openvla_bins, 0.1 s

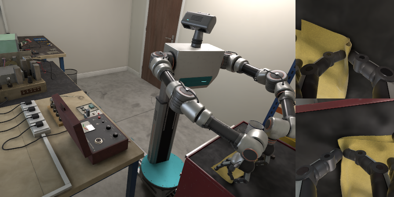R 391 363 879, -15 84 52, -60 -49 63, 0, tips 0 -12 144, 23 77 145, 0 5 145, -23 78 145. L 545 323 987, -14 84 52, 60 49 -63, 0, tips 0 12 144, 23 -78 145, 0 -5 145, -23 -77 145. Base. Camera 1682, 11 -87 -48

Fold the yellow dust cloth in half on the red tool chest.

128 128 128 128 128 128 0 128 128 128 128 128 128 128 128 128 128 128 128 129 128 128 128 128 128 0 128 128 128 128 128 128 128 128 128 128 128 128 128 128 128
